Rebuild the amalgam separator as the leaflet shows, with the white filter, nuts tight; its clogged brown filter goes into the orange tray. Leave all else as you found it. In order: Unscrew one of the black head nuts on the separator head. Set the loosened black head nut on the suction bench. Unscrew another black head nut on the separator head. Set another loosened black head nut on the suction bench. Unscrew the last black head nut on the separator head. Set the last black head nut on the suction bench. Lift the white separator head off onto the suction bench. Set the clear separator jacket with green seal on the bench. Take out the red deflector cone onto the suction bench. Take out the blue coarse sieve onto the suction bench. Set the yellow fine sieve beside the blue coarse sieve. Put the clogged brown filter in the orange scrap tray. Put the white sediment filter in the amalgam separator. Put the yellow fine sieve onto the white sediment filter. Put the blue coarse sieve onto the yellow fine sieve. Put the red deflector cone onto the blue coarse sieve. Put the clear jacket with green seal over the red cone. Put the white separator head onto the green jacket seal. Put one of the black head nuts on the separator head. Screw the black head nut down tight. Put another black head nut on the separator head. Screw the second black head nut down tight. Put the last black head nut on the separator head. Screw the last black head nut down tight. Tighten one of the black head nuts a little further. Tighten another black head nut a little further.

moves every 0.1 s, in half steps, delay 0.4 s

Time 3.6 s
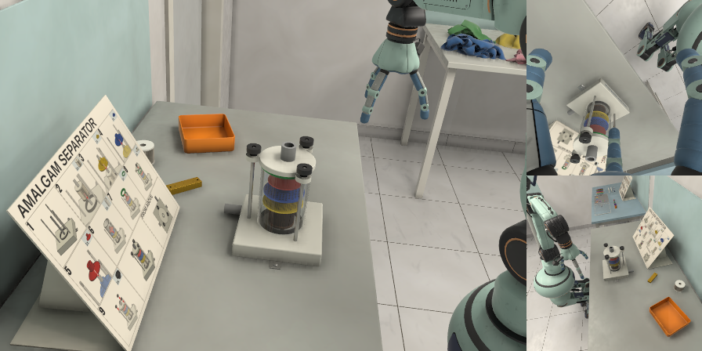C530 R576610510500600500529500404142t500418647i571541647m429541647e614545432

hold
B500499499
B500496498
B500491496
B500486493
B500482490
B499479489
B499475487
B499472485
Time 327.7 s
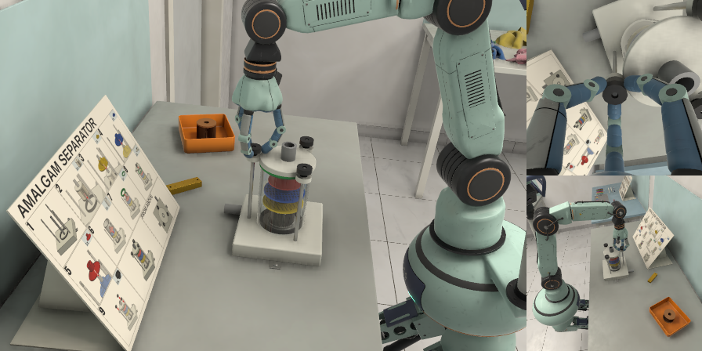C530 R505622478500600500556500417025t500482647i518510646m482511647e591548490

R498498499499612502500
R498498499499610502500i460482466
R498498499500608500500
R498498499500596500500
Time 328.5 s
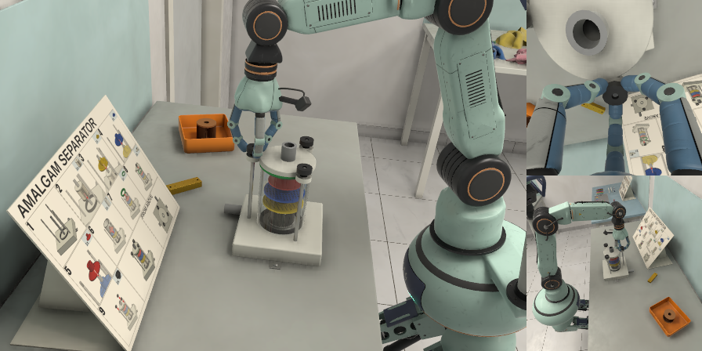C530 R506622478500600500415500447021t500483645i518507645m484511646e591548490

R499498502500572500500i460483467
R497498503500574500500
R499498502499574502500
R500500500500494500500i456489466m533470465
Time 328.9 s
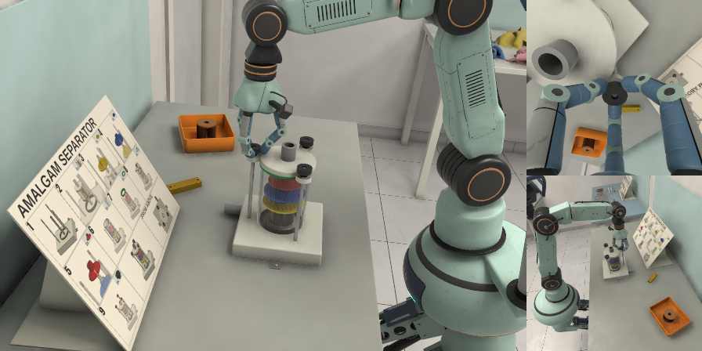C530 R506622478500600501400500501021t500483645i517508645m483511646e591548490

hold
Rt501529480i454494467m530466465
hold
hold
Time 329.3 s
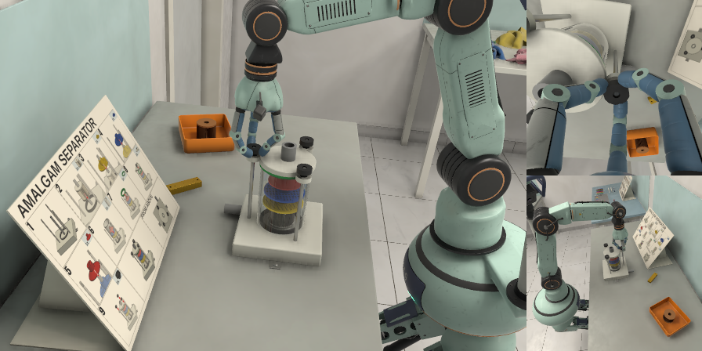C530 R506623478500600500412500547021t500484645i521500644m490516645e591548490

Rt501526484i458490469m532472468
R497500500500500500500t500511494i483494491m515488491
Rt500499500i501500500m500500501
R498494499m499500500
R500468500t500498500i501502500m498501500
R504440501497500500500t500501499i499501500m500500499
R519430503t500495499i504504500m495502499
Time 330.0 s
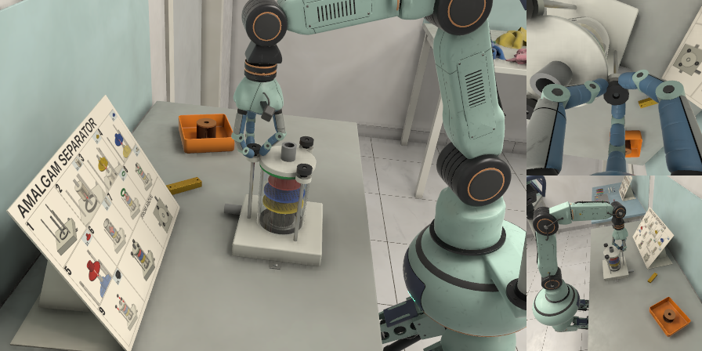C530 R506623478500600501405500532021t500483645i520503645m487514645e591548490

R533432507t500493501i504507501m493501501
R542442507t500480502i514514501m482506501
R543452505t500492502i504509501m491500501
R542456507t500484501i512511501m485505501
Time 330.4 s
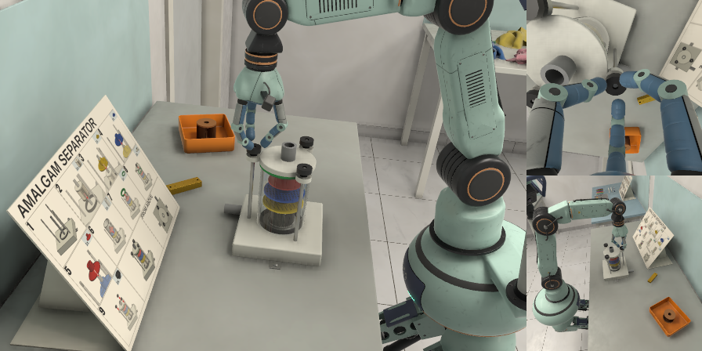C530 R506616478500600500405500532025t500481645i521504645m485515646e592548490

R542458507t500495500i504505500m495501500
R537472506t500484500i514509500m486507500
R530488505t500477500i521513500m479512500
R516498503t500478500m480511500
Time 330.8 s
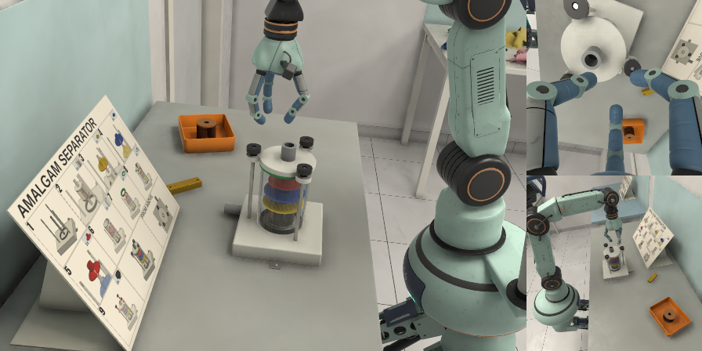C530 R515603479500600500405500532051t500467646i530515646m472518647e601545491

R504500501
hold
hold
hold
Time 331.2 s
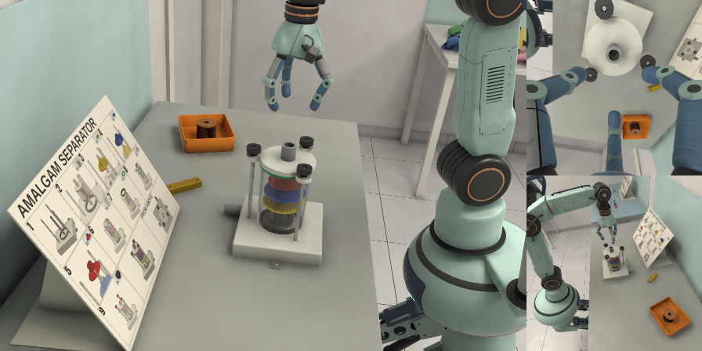C530 R523596480500600500405500532080t500451647i542524647m459524647e608543492

hold
hold
hold
hold
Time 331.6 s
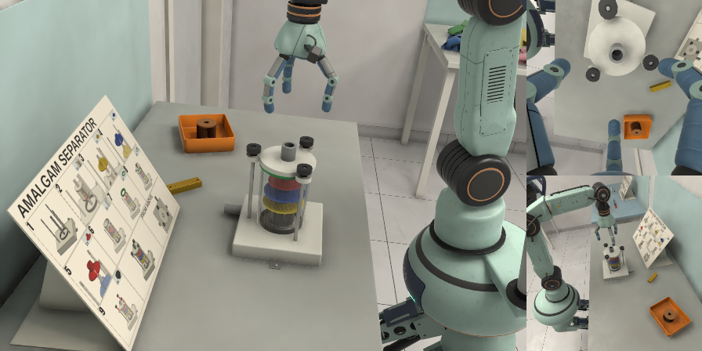C530 R523596481500600500405500532109t500438647i554531647m446531647e609543492

hold
hold
hold
hold
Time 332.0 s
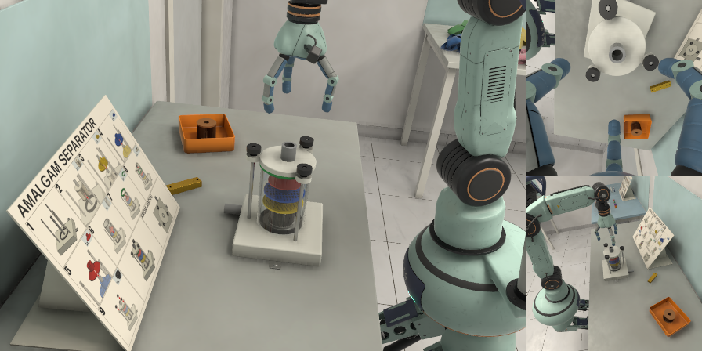C530 R523596481500600500405500532109t500438647i554531647m446531647e609543492

hold
hold
hold
hold
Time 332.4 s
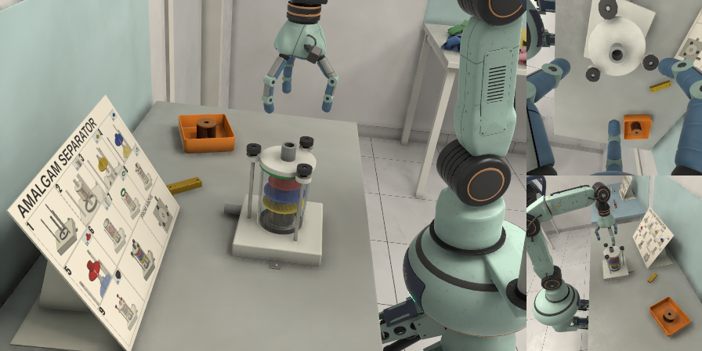C530 R523596481500600500405500532109t500438647i554531647m446531647e609543492

done
